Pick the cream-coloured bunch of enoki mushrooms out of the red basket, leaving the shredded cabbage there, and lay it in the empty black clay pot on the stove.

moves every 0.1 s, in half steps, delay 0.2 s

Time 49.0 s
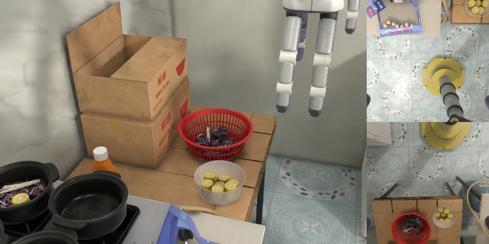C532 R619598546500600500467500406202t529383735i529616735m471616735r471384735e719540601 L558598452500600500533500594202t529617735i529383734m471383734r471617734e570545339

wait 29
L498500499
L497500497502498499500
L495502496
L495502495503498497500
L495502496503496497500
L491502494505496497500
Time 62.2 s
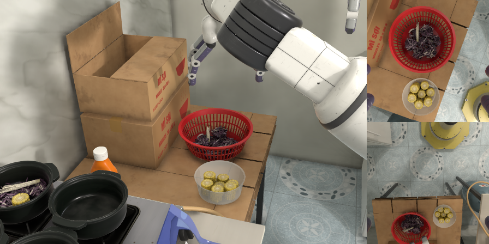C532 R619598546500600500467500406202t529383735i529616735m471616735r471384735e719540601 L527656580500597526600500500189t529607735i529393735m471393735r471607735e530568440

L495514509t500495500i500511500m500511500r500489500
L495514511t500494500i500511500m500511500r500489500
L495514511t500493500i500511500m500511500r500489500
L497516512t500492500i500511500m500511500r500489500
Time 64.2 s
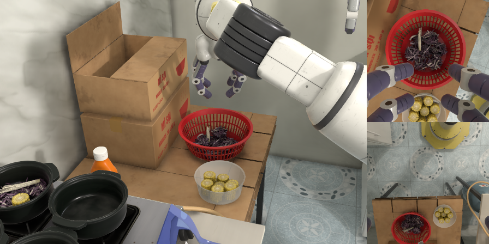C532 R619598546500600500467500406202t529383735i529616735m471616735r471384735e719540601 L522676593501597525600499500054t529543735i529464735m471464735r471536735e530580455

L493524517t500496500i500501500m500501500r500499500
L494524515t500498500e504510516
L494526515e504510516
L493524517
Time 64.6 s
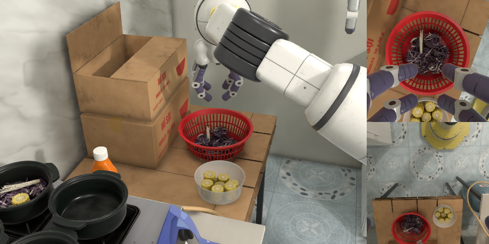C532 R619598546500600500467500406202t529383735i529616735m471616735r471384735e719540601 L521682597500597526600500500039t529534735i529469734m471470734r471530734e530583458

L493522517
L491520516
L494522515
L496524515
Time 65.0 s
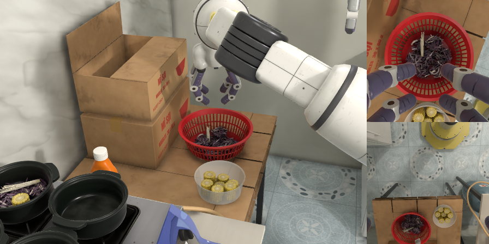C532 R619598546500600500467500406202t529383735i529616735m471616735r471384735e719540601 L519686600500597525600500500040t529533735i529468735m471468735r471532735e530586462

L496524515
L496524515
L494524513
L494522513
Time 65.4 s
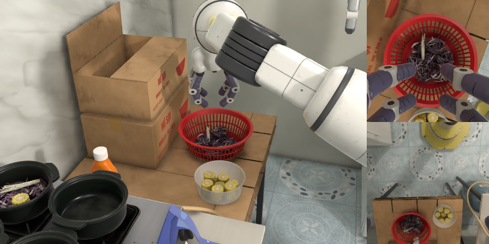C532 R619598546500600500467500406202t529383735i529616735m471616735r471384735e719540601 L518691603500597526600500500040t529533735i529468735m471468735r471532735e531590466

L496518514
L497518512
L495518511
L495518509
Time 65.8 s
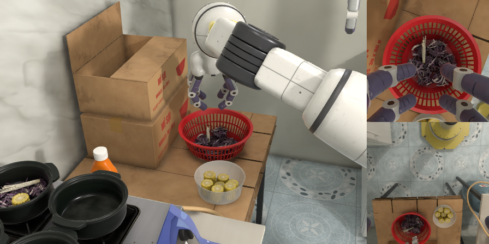C532 R619598545500600500467500406202t529383735i529616735m471616735r471384735e719540601 L517696606500597526600500500040t529533735i529467735m471468735r471532735e531594469

L497514510
L497514510
L497514510
L497514510
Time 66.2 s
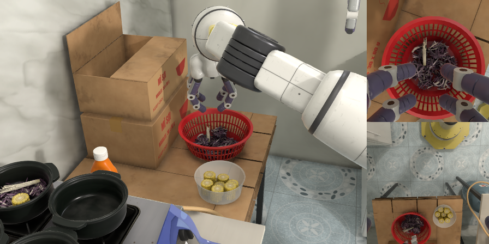C532 R619598545500600500467500406202t529383735i529616735m471616735r471384735e719540601 L516699608500597526600500500040t529533735i529467735m471467735r471532735e532596471

L497512510
L496510507e504502507
L496508505e504500507
L497504503
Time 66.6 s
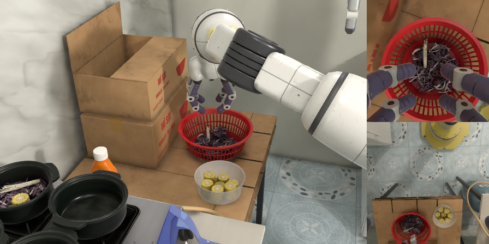C532 R619598545500600500467500406202t529383735i529616735m471616735r471384735e719540601 L516702610500597526600500500040t529533735i529467735m471467735r471532735e532599473

hold
hold
hold
L501506504t500495500i500505500m500505500r500495500
L500514508
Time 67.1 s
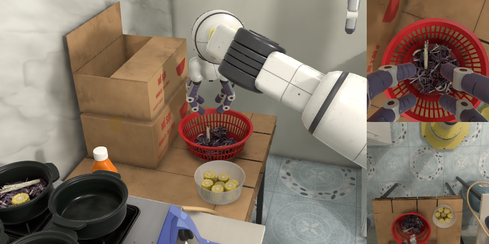C532 R619598545500600500467500406202t529383735i529616735m471616735r471384735e719540601 L515703610500597526600500500040t529533735i529467735m471467735r471532735e533599474

L498522514502500501500t500495500i500505500m500505500r500495500
L498524516t500494498i500508497m500508497r500492497
L497526518501500502500t500499500i500501500m500501500r500499500
L499530520503500503500
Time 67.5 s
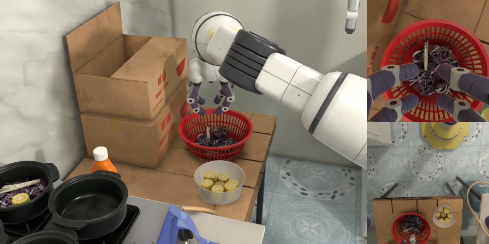C532 R619598546500600500467500406202t529383735i529616735m471616735r471384735e719540601 L515705612500596526600500500030t529528735i529472735m471472735r471528735e533601476

L500534523i500498501m500498501r500502501
L498538524503500503500
L499538525503500503500
L499540525503500503500
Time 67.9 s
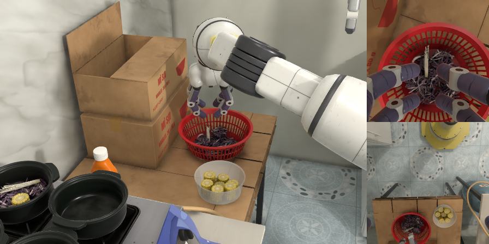C532 R619598545500600500467500406202t529383735i529616735m471616735r471384735e719540601 L515711616499596527600501500027t529526735i529474734m471474734r471526734e534606480

L499540525503500503500
L499538527505500504500
L501538521
L498538516505500504500e506514514
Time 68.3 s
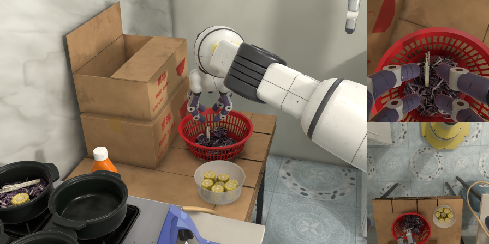C532 R619598545500600500467500406202t529383735i529616735m471616735r471384735e719540601 L515719621498596529600502500027t529526735i529474734m471474734r471526734e537612484

L497538512e504514507
L500538508503498503500
L500534506503498503500
L498530506503500503500
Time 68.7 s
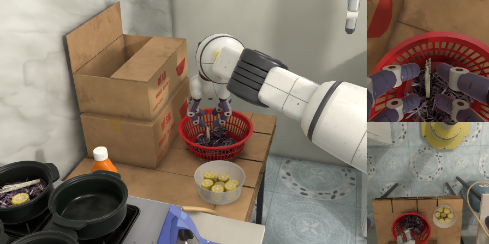C532 R619598546500600500467500406202t529383735i529616735m471616735r471384735e719540601 L514727625497595531600503500027t529526735i529474734m471474734r471526734e538617488

L497524503
L499522504
L499512502501500502500
hold
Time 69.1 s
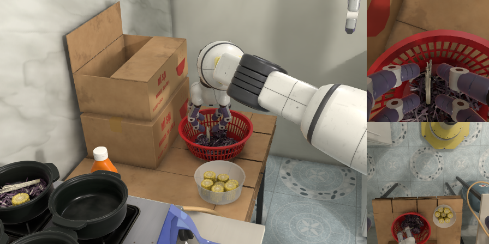C532 R619598545500600500467500406202t529383735i529616735m471616735r471384735e719540601 L514734626496595532600505500027t529526735i529474734m471474734r471526734e539621488

hold
L500500500
hold
hold
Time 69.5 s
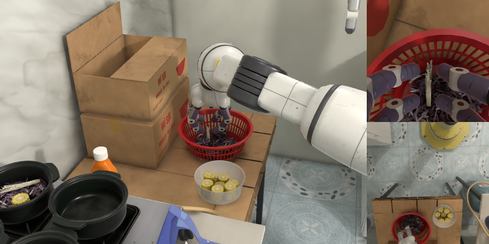C532 R619598545500600500467500406202t529383735i529616735m471616735r471384735e719540601 L514735627495594533600506500027t529526735i529474734m471474734r471526734e539621489

hold
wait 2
L500502500
L500504500
L500506500
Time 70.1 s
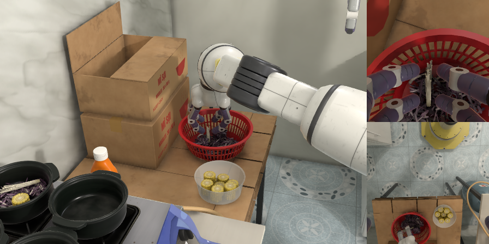C532 R619598546500600500467500406202t529383735i529616735m471616735r471384735e719540601 L514735627495594533600506500027t529526735i529474734m471474734r471526734e539621489

L500510500
L500512500
L500512500
L500510500
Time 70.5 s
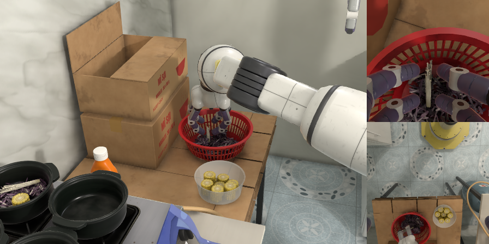C532 R619598546500600500467500406202t529383735i529616735m471616735r471384735e719540601 L514737627495594533600505500027t529526735i529474734m471474734r471526734e539622489

L501512498
L501512498
L501514498
L500512500
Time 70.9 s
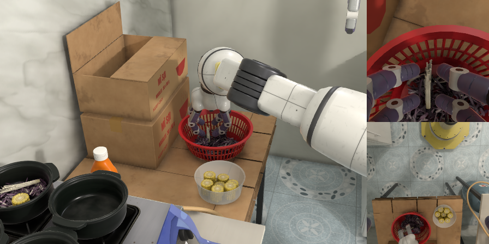C532 R619598545500600500467500406202t529383735i529616735m471616735r471384735e719540601 L514739627495594533600506500027t529526735i529474734m471474734r471526734e539623489

L500512500
L500512500
L500512500
L500500500
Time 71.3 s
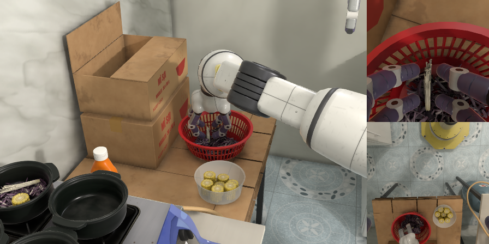C532 R619598546500600500467500406202t529383735i529616735m471616735r471384735e719540601 L514742627495594533600505500026t530526734i529474734m471474734r471526734e539625489

hold
L500498500
hold
hold
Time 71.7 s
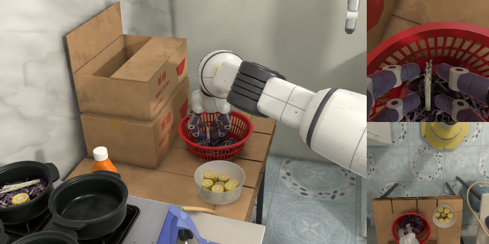C532 R619598546500600500467500406202t529383735i529616735m471616735r471384735e719540601 L514742627495594533600505500026t530526735i529474734m471474734r471526734e538625489

hold
Lt500499500i500501500m500501500r500499500
L500500500501500498500t500493498i500510497m500510497r500490497
L500502500t500498499i500502499m500502499r500498499
L499504498502500499500t500491497i500513496m500513496r500487496
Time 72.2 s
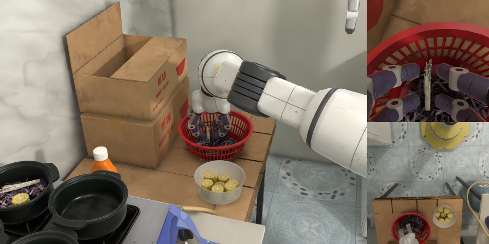C532 R619598545500600500467500406202t529383735i529616735m471616735r471384735e719540601 L514742627495594533600506500025t530525734i529475734m471475734r471525734e539625489

L498504499t500501501i500499501m500499501r500501501
L496504499504500499500t500494498i500509497m500509497r500491497
L498504499t500504502i500493503m500494503r500506503
L498506499503500497500m500493503r500507503
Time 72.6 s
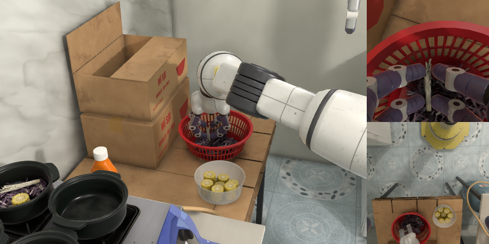C532 R619598545500600500467500406202t529383735i529616735m471616735r471384735e719540602 L514742627496594534600505500011t530520733i529483732m471482732r471518732e538626488

L498506499503500497500i500493503m500492503r500508503
L497506497504500499500m500497501r500504502
L499508498m500500501r500504502
L500500500500500500500m500501500
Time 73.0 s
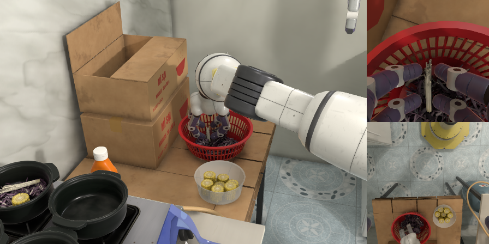C532 R619598545500600500467500406202t529383735i529616735m471616735r471384735e719540602 L513742627497593536600503501019t530523734i529478735m471476735r471522734e536626487

hold
Lr500503501
hold
hold
